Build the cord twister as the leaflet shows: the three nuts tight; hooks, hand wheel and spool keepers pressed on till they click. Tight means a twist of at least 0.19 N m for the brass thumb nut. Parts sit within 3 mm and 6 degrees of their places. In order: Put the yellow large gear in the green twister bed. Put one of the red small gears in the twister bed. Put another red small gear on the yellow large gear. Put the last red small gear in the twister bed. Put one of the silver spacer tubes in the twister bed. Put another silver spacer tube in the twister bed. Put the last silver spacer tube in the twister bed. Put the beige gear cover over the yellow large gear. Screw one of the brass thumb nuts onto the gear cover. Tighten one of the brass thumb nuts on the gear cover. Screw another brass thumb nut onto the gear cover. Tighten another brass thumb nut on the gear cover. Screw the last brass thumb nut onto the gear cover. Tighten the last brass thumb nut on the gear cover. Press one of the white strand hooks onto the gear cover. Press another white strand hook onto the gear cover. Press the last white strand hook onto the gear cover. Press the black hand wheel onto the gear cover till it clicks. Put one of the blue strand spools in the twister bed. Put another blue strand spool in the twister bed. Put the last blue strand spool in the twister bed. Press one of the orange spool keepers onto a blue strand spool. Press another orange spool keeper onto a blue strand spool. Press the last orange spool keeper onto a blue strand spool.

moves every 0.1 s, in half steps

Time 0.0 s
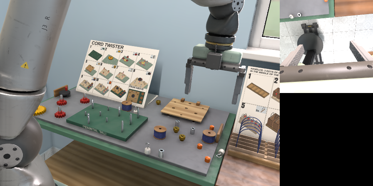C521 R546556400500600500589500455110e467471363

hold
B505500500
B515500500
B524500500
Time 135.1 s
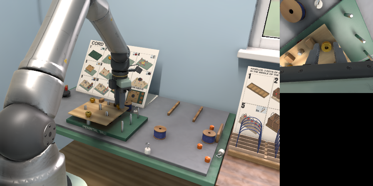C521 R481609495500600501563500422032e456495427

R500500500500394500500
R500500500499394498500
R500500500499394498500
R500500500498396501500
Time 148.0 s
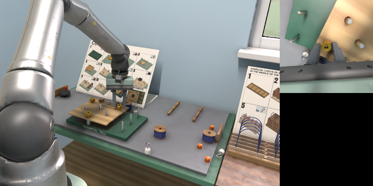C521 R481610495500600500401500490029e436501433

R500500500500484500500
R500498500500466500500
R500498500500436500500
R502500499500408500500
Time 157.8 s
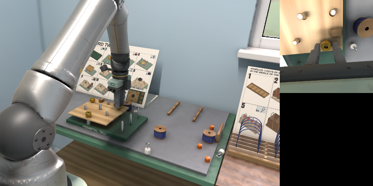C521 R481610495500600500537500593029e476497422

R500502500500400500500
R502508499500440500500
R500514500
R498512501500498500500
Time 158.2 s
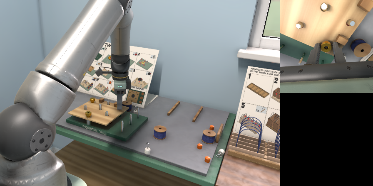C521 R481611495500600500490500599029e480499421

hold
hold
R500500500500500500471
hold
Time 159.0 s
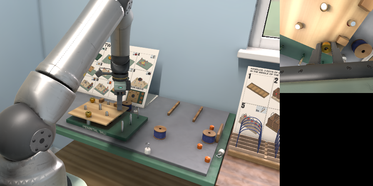C521 R481612494500600500492500600022e480500421

R500500500500588500500
R500500500500604500500
R500500500500606500500
R500500500500606500500
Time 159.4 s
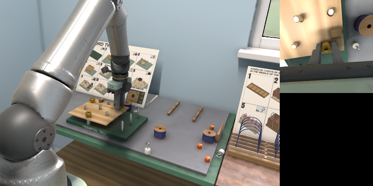C521 R481612494500600500562500579022e473498423

R500500500500606500500
R500500500500606500500
R501500502500606500500
R501500502500606500500
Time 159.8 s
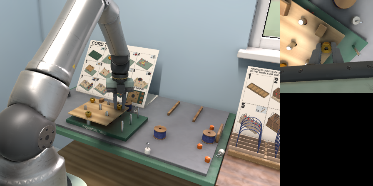C521 R481612494500600500600500508022e465497425

R501500502500606500500
R501500502500608500500
R501500502500606500500
R501500502500606500500
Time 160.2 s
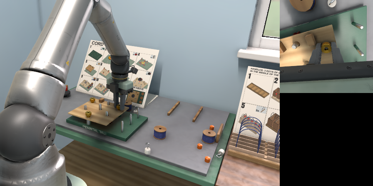C521 R481612494500600500573500432022e457497428

R501500502500606500500
R501500502500606500500
R501500502500608500500
R500500500500610500500
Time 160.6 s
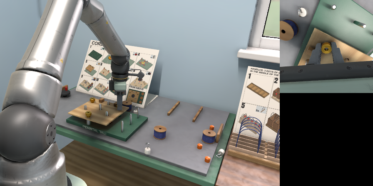C521 R481612494500600500501500400024e450498430

R500500500500608500500
R500500500500608500500
R501500502499600498500
R499500503499562498500
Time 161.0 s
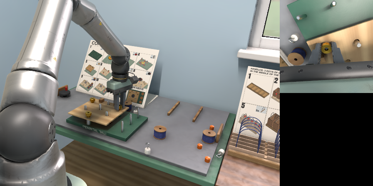C521 R481612494500600500428500430024e442500432

hold
hold
hold
R500502500502502499515
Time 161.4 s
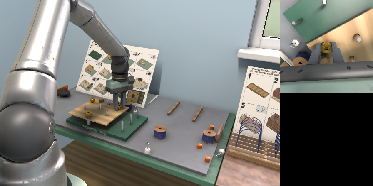C521 R481612494500600500422500437024e441501433

R500502500502502499506
R500500500500500500500
hold
R502488499
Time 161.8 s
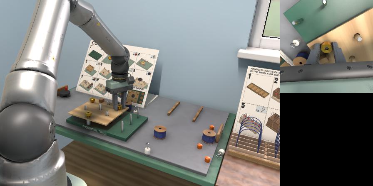C521 R481612495500600500422500438030e441501432

R505466497
R525456484500498500500
R560466463496494498500
R587482447495492496500
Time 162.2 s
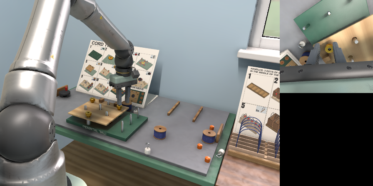C521 R488604491501600499423501436030e444496429

R596494442495492496500
R598498441495492496523
R598500441495492496500
R598500441495492496500
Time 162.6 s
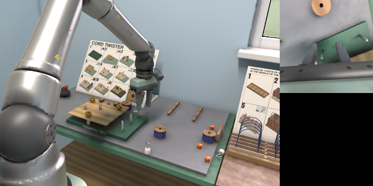C521 R509603478504600496427500431053e454495426

R598500441495492496500
R599500442495492496500
R599500442496492493500
R598500441496494493500
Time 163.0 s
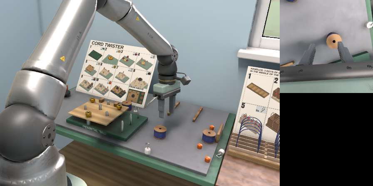C521 R532603465508599493432500427053e465496425

R598498441495494496500
R598500441495492496500
R598500441497492495500
R596500442497492495500
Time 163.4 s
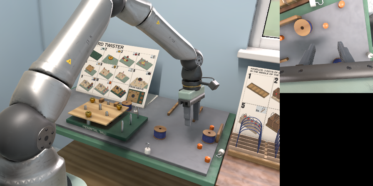C521 R554603451512599490436500423053e477499422

R599502442497492495500
R590516448497492495500
R576544455497494495500
R551560469498496497500
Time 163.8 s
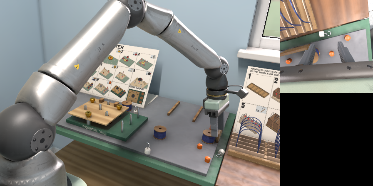C521 R574608440516598488441500420053e490506420

R525556486
R507538496501500497500
hold
R498502501
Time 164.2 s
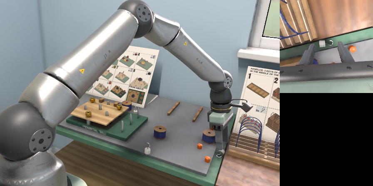C521 R577617438517598488441500419053e494511421

R498500501
hold
R500512500500498500500
R500530500500496500500
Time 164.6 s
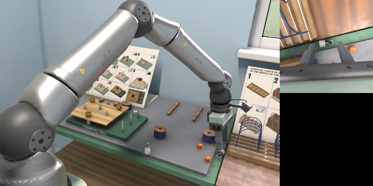C521 R577618438517598488442501419053e494511421

R500542500498496501500
R501540502
R501534502500498500500
R500526500
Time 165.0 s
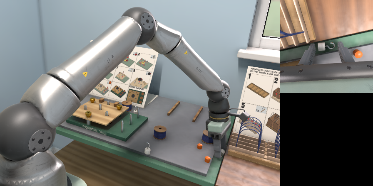C521 R577626438517598488444500417053e497516423

R499516498
hold
hold
R498500501500500500460
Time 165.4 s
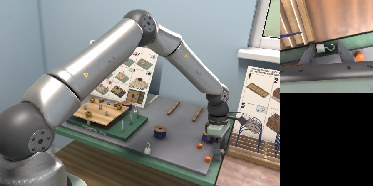C521 R577628438517598488444500417053e497517423

R498500501500500500460
R500500500500500500460
R502500499500500500490
R500500500500500500490
R500500500500500500490
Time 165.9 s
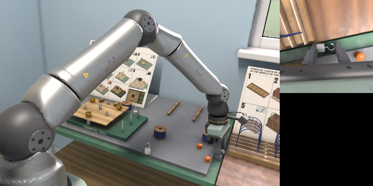C521 R577628438517598488444500417042e497517423

hold
hold
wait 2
R498480501500496500500
R492458503500488500500
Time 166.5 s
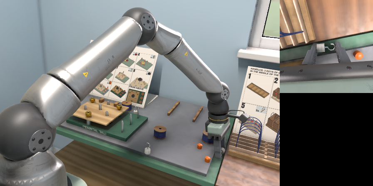C521 R576625438518598489446500416042e497516423

R479448504500464500500
R466452506500438500500
R458468506500424500500
R454486506500420500500
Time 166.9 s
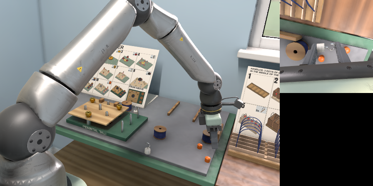C521 R568617439521598498492500400042e493502415

R454498506499420503500
R452500507499418503500
R452500507500418500500
R451498509500418500500
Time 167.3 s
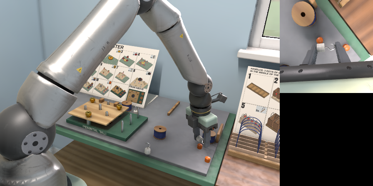C521 R558617441518598510553499415042e494494403

R449500507501418502500
R450500504501418502500
R451500506500418500500
R449502507500418500500
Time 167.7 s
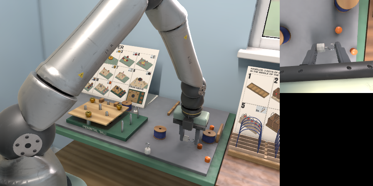C521 R546617442508598519593499463042e498491391

R450506504501420502500
R452510500501424502500
R462522501500440500500
R475528502500462500500
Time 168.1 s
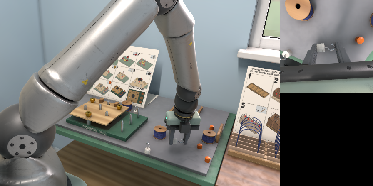C521 R537620443498598521599499514042e504493383

R488520503501482502500
hold
R500500500500500500500
hold
hold
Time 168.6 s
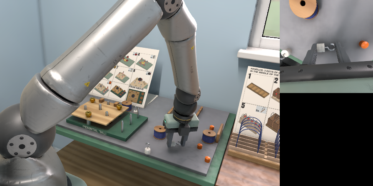C521 R536622443496598521598500518042e506494383

R500508500
R500514500
R502516499
R500516500
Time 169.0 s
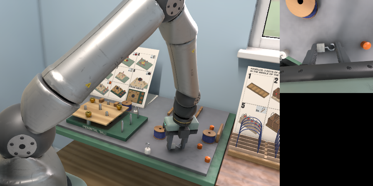C521 R536625443496598521598500518042e507496384

R500510500
R500502500499500498515
R500502500500500500512
hold
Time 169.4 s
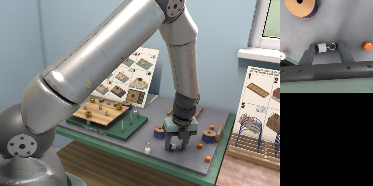C521 R536625443496598521598500518054e508497384

hold
hold
hold
R500480500496500501500
R501458497492504505500
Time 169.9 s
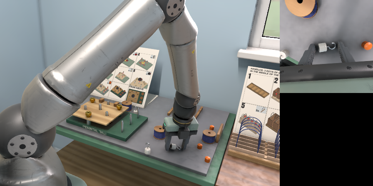C521 R536624443496598520598500518054e507496385

R499446496478518517500
R497446492464532529500
R492462496456540536500
R492482496457546540500
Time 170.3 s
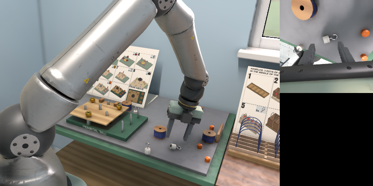C521 R535613441479598499598521494054e504496391

R493494497458552542500
R492496498460558541484
R494496502461560532500
R497498502462560525500
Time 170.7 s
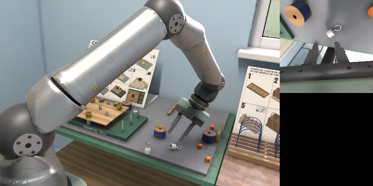C521 R534611441449585486576537446038e511508399

R497498502460556519500
R499498503459550515500
R499498503459542510500
R498498501460536512500
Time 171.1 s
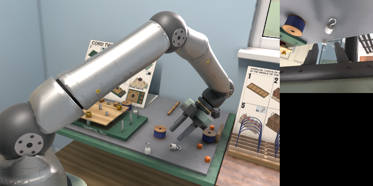C521 R534611442434573485544521413038e514517404

R498500501462532515500
R500504500468528516500
R498512501477520515500
R497516502486514512500
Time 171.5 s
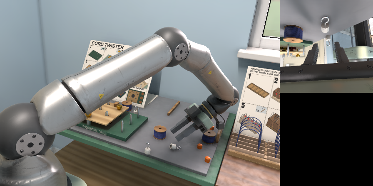C521 R533612442423561483523502403038e517527407

R498512501493508507500
hold
hold
hold
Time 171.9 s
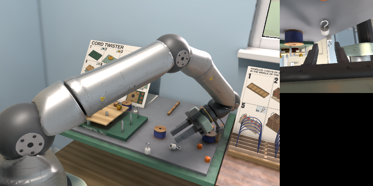C521 R533613442420558484520499402038e518530408

R500516500
R500532500502502499500
R500538500
R500536500
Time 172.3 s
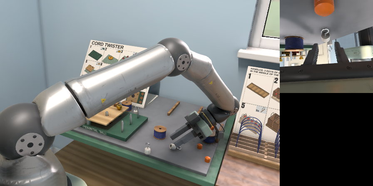C521 R533619442420558485519500402038e520533408

R501530502
R500522500
hold
R500502500
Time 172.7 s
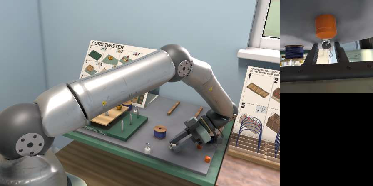C521 R533624442420558485519500402038e520536409

R500500500500500500462
hold
hold
hold
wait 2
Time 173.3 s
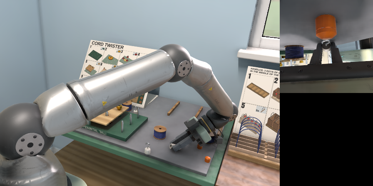C521 R533624442420558485519500402019e520536409

R500480500
R498456501
R491430504504498495500
R477414513508496490500
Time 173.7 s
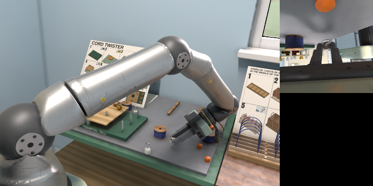C521 R532615443421560485519501402019e518528408

R450422526520490482500
R426446537531482475500
R413472545541476471500
R408492549548472471500
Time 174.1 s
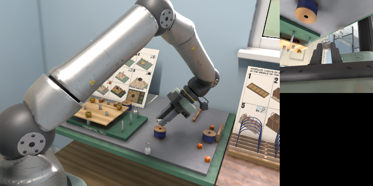C521 R517602450435575492533518407019e504504404

R409502550550466467500
R410504552550462460500
R416504550550462453500
R425502547550464448500
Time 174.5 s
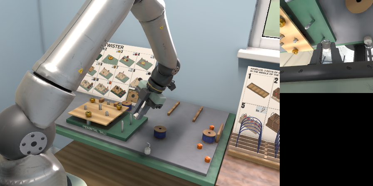C521 R497603461460591509565535433019e487487399

R433500544549468444500
R439500545550474441500
R443498545550482441500
R446496545551488443500
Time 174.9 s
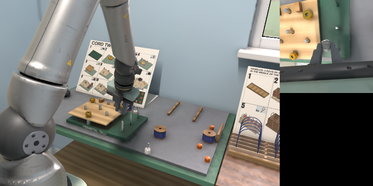C521 R482603471497591540590521461019e472478394

R448496544553492449500e464498529
R448500541554494455500e479518555
R457510533545496466500e498536570
R471522521531500477500
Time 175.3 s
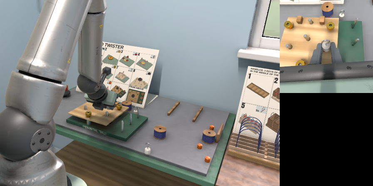C521 R471604479521567571595502470019e467481404

R486518512518500488500
hold
R500500500
hold
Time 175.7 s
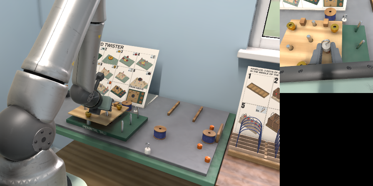C521 R469606480524560576595499470019e468485410

hold
R500502500501506502500
R500506500499512503500
R500506500499514503500
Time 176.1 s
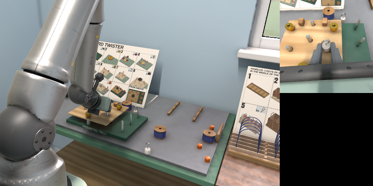C521 R469607480528560575594500465019e467485411

R500506500498514501500
R500508500500510500500
R500512500
R501518502
